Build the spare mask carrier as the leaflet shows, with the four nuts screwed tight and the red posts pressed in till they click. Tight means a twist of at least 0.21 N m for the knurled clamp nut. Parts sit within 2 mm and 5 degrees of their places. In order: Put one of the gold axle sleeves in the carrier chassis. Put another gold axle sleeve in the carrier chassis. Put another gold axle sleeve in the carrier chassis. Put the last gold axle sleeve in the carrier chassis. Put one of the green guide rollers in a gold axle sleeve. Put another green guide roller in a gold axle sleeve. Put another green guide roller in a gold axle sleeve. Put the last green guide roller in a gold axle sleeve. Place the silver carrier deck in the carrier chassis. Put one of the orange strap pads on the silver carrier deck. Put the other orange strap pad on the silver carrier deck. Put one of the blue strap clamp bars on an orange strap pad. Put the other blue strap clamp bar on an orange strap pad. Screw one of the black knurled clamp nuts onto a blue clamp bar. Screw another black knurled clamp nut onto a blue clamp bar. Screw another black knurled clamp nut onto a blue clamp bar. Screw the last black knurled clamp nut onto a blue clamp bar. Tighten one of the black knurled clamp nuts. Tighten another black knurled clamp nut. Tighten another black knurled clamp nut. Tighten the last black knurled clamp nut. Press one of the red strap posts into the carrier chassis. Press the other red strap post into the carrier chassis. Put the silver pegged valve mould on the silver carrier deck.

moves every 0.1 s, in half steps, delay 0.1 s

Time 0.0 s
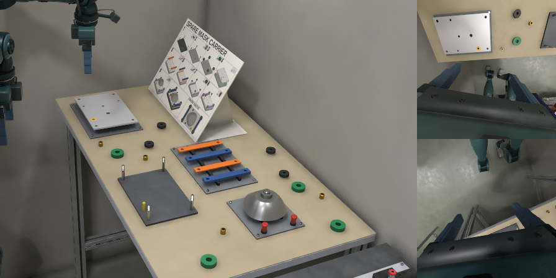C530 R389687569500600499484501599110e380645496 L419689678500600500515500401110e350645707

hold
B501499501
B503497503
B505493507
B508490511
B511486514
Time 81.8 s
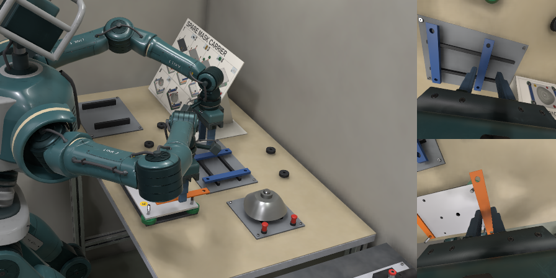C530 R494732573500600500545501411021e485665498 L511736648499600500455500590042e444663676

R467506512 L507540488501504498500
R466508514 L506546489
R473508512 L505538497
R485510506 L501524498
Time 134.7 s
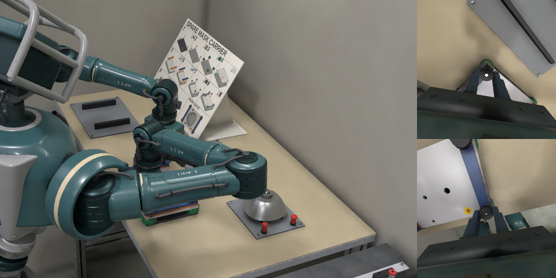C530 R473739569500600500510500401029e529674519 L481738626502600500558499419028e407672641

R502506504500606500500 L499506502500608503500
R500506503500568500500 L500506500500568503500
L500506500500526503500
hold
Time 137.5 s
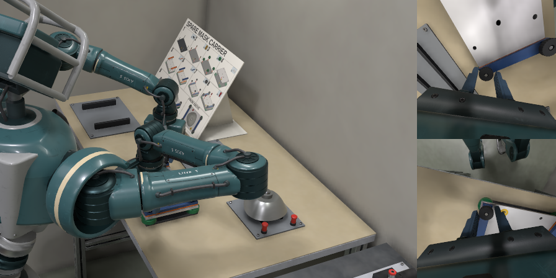C530 R474739569500600501410500543036e530675518 L481738626500600499400500502036e410660636

R497502500499382502500e499496502 L500502500501384498500
R497500500500380500500 L500500500500382500500
R497498500501388498500 L498500499500392500500
R498500499498432499500 L500500500500432500500
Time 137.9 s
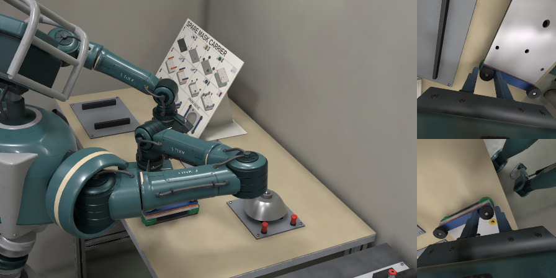C530 R474739570499600501410499457036e530675519 L481738627500600500434500425036e411656635

R498500499498476499500
L500500500
hold
R500500500500508500464 L500500500500508500464
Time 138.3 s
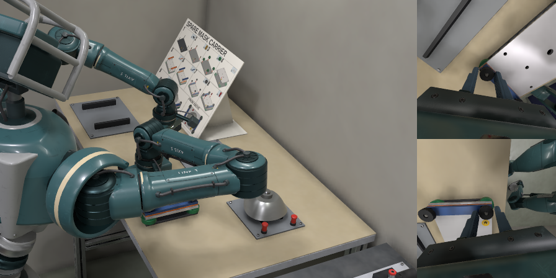C530 R473739569500600500420500440036e529675519 L481738626500600499450500413036e411656634

R502500501502550501500 L500500500500548500500
R503502500502594501500 L500500500500592500500
R503502500500614500500e501496498 L500500500500612500500
R503500500500618500500 L500500500500616500500
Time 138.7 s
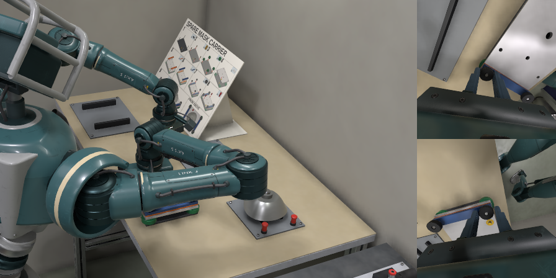C530 R474739569499600501402499483036e530675519 L481738626500600499417500444028e410658636

R502500501500618500500 L500500500499616502500
R503500500500618500500 L500500500500618503500
R503500500501620498500e501498498 L500502500500618500500
R503500500501618498500 L498502499500616500500
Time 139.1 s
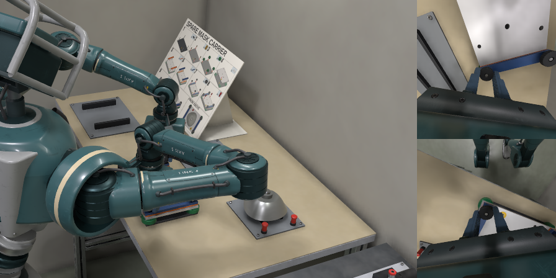C530 R474739569500600500432500573029e530675518 L481738626500600500408500538028e409663638

R501500498500618500500 L498502499499616502500
R501500498502618501500e500498497 L498502499500616503500
R501500498503620500500 L498502499500618503500e500506500
R501500498501620498500 L498502499499618502500
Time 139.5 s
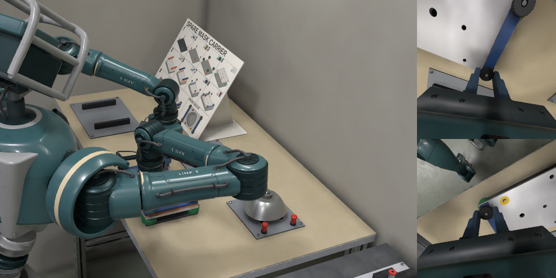C530 R474739569501600500514500599029e530675518 L481738626500600500470500595028e409666639

R498500499501618498500 L498502499499616502500
R498500499501618498500 L498502499500616500500
R498500499503618500500e500498497 L498502499499616502500
R497500500503620500500 L498502499499618502500e498510503
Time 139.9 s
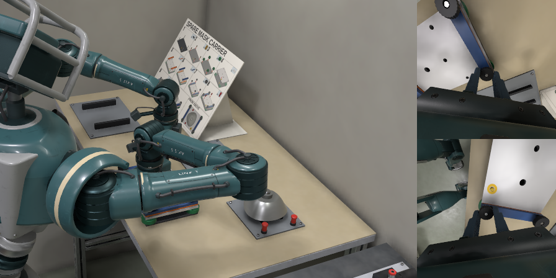C530 R474739568501600499579500562029e530675518 L481738626500600500544500590028e408668639

R497500500501620498500 L498502499499618502500
R499500502500618500500 L498502499499618502500
R499500502500618500500 L498502499500616503500
R499500502501618498500 L497502500500616503500
